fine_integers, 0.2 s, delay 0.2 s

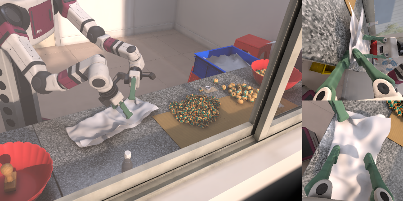R 578 -272 782, 26 41 -87, 84 -54 0, 68. L 588 -161 768, 18 -92 -36, 7 -36 93, 1. Camera 845 -1125 1433, -15 82 -56, 97 23 8
57806,-27150,78220,-24794,-13523,-6448,6757,58816,-16100,76773,19352,1860,1245,143

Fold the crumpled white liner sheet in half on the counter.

57836,-27119,76752,-24830,-13521,-6478,6757,58826,-16110,76723,19347,1861,1240,73
